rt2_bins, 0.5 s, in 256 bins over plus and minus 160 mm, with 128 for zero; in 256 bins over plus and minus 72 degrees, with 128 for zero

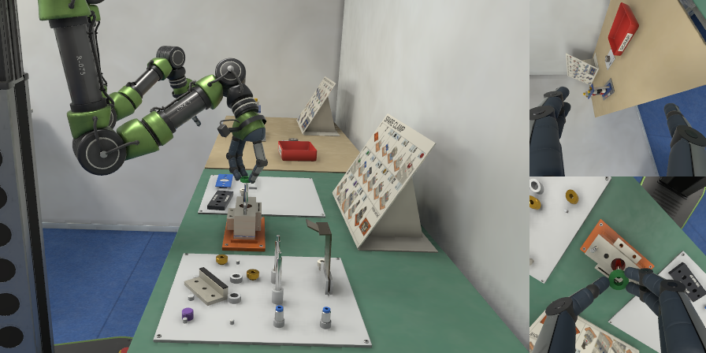R 459 -212 956, -2 -1 -100, -50 87 0, 21, tips 0 -20 145, 12 18 146, -12 18 146. L 468 491 1026, 71 50 -50, -41 -28 -87, 126, tips 0 75 145, 12 -74 147, -12 -74 147. Base. Camera 188 -1301 1282, 27 92 -28, 96 -27 4

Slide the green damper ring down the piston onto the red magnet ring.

0 128 128 123 126 133 128 244 128 128 128 128 128 128 128 128 128 128 128 128 128 128 128 0 128 128 128 128 128 128 128 128 128 128 128 128
